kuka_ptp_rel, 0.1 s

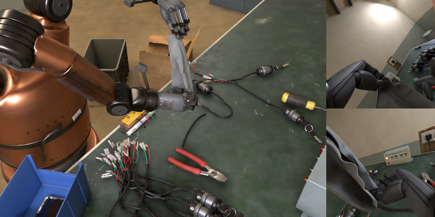R joints -18 70 8 96 155 43 -118, 525 236 122, 0 94 -34, 100 -1 -1, 15, tips 12 26 104, 18 53 105, 3 54 105, -10 54 102. L joints 96 36 92 128 22 -4 -83, 479 244 294, 49 -23 -84, -76 35 -54, 0, tips 11 -33 105, 15 -44 106, 4 -42 106, -10 -38 102. Torso joints 78. Camera 933 -371 755, -47 55 -69, 79 61 -5

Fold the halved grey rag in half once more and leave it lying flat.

R: PTP_REL {A1 -0.13, A2 0.18, A3 -0.02, A4 -0.12, A5 0.14, A6 0.06, A7 -0.06}
R: GRIP(13.9)
R: SET_thumb({thumb_x 0.1, thumb_y 2.1, thumb_z 0.0})
R: SET_index({index_x 0.0, index_y -1.8, index_z 0.6})
R: SET_middle({middle_x 0.0, middle_y -1.7, middle_z 0.3})
R: SET_ring({ring_x 0.0, ring_y -2.1, ring_z 0.0})
